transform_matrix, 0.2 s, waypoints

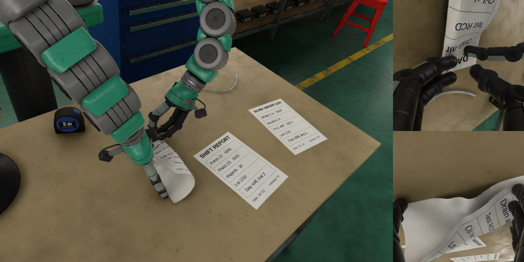R 786 -48 17, 14 36 -92, -90 43 3, 126, tips 0 -73 145, 12 72 147, -12 71 147. L 717 29 37, -12 -56 -82, -16 -80 57, 15, tips 0 22 146, 12 -9 146, -12 -9 146. Camera 1099 -372 602, -39 60 -70, 74 66 14
right matrix: -0.407 -0.903 0.138 0.786 -0.831 0.429 0.355 -0.048 -0.380 0.030 -0.925 0.017; gripper: 0.126; thumb: 0.000 -0.073 0.145; index: 0.012 0.072 0.147; middle: -0.012 0.071 0.147
left matrix: 0.981 -0.157 -0.116 0.717 -0.195 -0.803 -0.563 0.029 -0.005 0.575 -0.818 0.037; gripper: 0.015; thumb: 0.000 0.022 0.146; index: 0.012 -0.009 0.146; middle: -0.012 -0.009 0.146

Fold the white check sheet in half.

right matrix: -0.411 -0.903 0.128 0.786 -0.829 0.428 0.359 -0.048 -0.379 0.041 -0.924 0.012; gripper: 0.112; thumb: 0.000 -0.069 0.146; index: 0.012 0.069 0.148; middle: -0.012 0.072 0.146
left matrix: 0.981 -0.156 -0.115 0.716 -0.194 -0.804 -0.563 0.025 -0.004 0.574 -0.819 0.028; gripper: 0.010; thumb: 0.000 0.017 0.146; index: 0.012 -0.010 0.146; middle: -0.012 -0.009 0.147
